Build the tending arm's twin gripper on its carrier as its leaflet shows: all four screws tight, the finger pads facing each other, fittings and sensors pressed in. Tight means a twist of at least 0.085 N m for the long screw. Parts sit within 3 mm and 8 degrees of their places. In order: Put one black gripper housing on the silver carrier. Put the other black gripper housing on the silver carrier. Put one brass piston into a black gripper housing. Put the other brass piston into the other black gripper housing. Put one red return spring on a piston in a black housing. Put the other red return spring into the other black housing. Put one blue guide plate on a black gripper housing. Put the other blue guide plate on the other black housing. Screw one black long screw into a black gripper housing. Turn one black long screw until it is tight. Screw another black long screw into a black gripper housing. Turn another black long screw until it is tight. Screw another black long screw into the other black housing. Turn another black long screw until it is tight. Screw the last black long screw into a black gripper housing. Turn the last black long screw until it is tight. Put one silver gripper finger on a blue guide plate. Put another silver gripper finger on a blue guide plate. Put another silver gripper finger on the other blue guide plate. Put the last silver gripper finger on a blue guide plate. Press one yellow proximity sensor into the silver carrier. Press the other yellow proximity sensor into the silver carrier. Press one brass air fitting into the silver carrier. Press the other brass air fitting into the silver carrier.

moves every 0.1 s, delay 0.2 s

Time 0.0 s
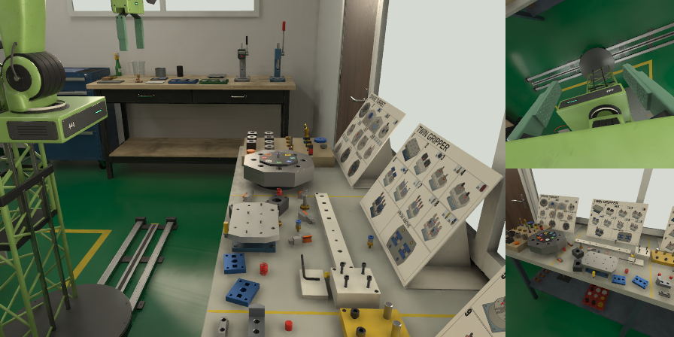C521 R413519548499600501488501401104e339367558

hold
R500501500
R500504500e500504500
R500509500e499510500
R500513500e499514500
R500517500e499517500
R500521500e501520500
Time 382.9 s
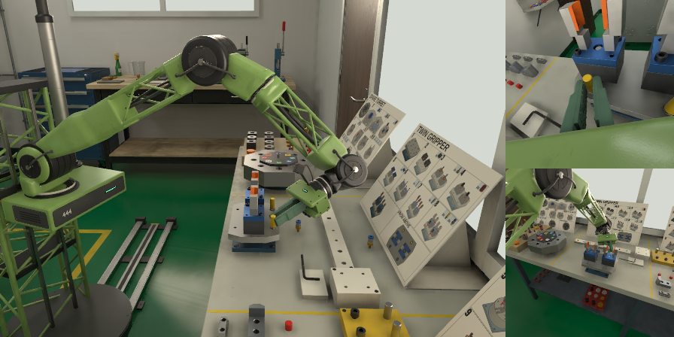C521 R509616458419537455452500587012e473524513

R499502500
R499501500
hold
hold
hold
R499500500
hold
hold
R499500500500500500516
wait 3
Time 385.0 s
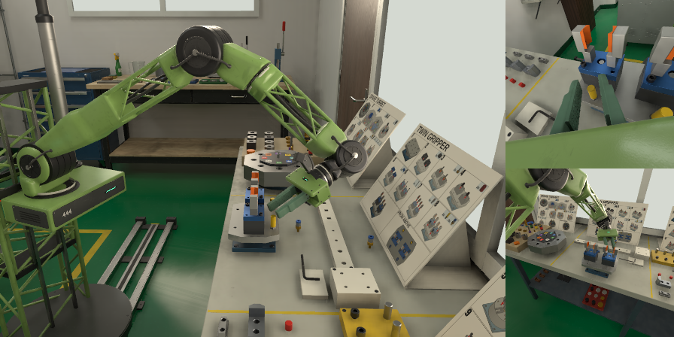C521 R510608459423546456445487583028e467514514

R511504513529480494500
R511505515527479493500
R512507515526478493500
R513508515525476492500
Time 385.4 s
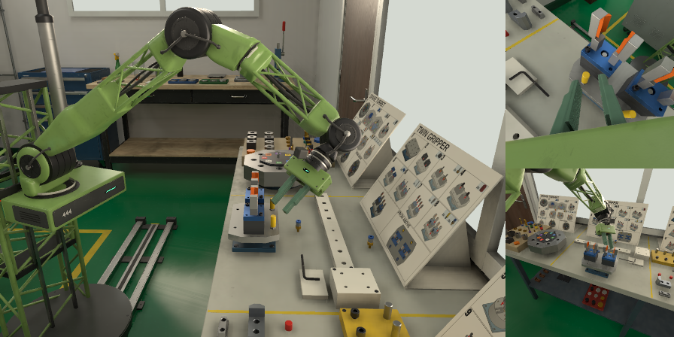C521 R516610465442572463421460547028e460504517

R514508515523475490500
R515508516520474489500
R516510516518472488500
R516512516516471487500
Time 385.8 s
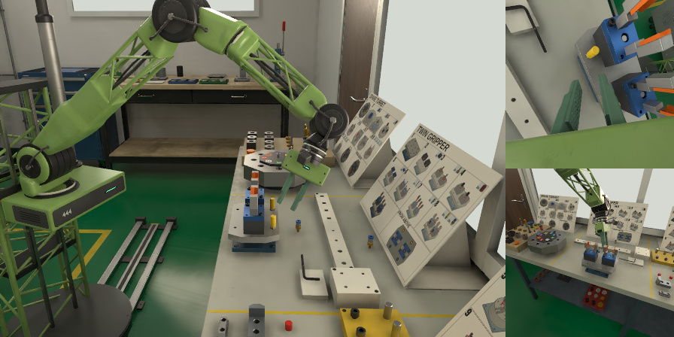C521 R522614470462588472408462505028e452494518

R515512516513471485500
R514514515509472485500
R512515513506473486500
R511517509504477487500
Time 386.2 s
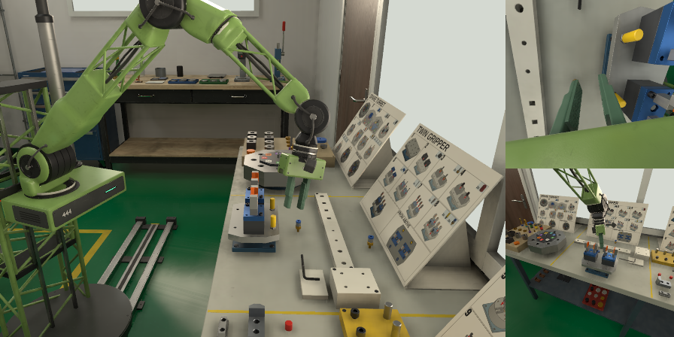C521 R529619478491598481411484458028e446487519

R507516505502483490500
R503511503500490493500
R501506501
R500501500500499499500
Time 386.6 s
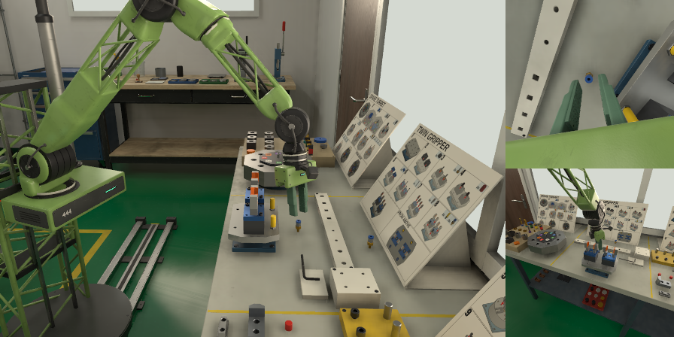C521 R533626482512598486427499432028e443485518

hold
hold
R499506501
R499512501
